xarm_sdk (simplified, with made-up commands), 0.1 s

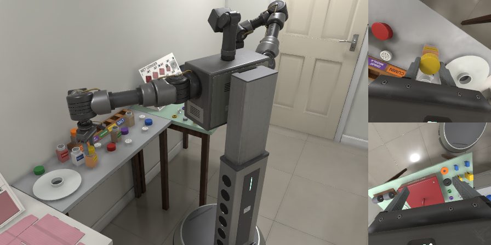R 369 -370 262, 0 1 -100, -31 95 0, 110. L 386 566 100, 0 0 -100, -64 77 0, 46. Base. Camera -904 927 996, 70 -51 -51, -59 -81 0
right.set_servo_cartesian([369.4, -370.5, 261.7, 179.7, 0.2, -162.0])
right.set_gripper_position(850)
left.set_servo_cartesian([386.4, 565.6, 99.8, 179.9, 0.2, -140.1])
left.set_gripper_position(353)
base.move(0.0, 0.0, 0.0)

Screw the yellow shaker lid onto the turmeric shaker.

right.set_servo_cartesian([370.8, -369.1, 262.1, 179.8, 0.1, -162.0])
left.set_servo_cartesian([386.4, 565.9, 92.9, 180.3, -0.2, -155.1])
left.set_gripper_position(255)
